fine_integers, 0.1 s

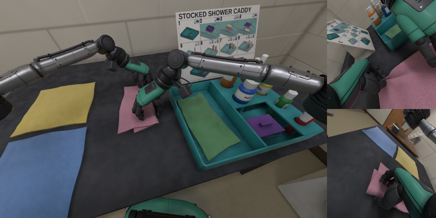R 446 93 27, 0 1 -100, -35 94 1, 47, tips 15 16 125, 21 78 125, 4 78 125, -13 75 122, -28 82 109. L 608 150 28, 0 -1 -100, -35 94 -1, 3, tips 16 -39 124, 22 -57 125, 4 -57 126, -12 -51 122, -28 -53 109. Base. Head 6 37. Camera 180 9 387, 64 8 -77, 10 -100 -2
44635,9279,2747,5582,-30899,-104,4735,1506,1551,12479,2090,7778,12507,398,7795,12545,-1253,7500,12217,-2753,8168,10939,60803,15021,2782,-5510,30905,-164,313,1601,-3865,12354,2167,-5668,12536,371,-5687,12558,-1238,-5055,12208,-2777,-5274,10943,0,0,0,999,6509

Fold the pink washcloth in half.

44641,9290,2750,5582,-30897,-105,4855,1513,1446,12496,2086,7875,12489,402,7850,12546,-1282,7974,12205,-2751,8145,10939,60783,15028,2738,-5513,30909,-169,0,1678,-5306,11821,2018,-4752,12222,423,-5186,12303,-1237,-5043,12206,-2776,-5269,10943,19,8,-1,984,6505
